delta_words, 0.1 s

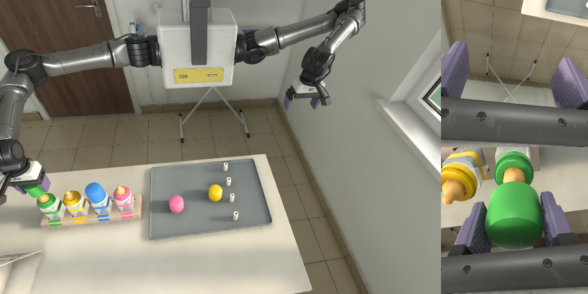R -571 736 437, 1 100 1, -99 1 -14, 55. L 323 571 710, 0 100 0, -99 0 -15, 94. Base. Camera 940, 4 76 65, 100 -5 0

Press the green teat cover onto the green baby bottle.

R down 1 near 1 tipaway 0 close 10 L right 0 B500500500
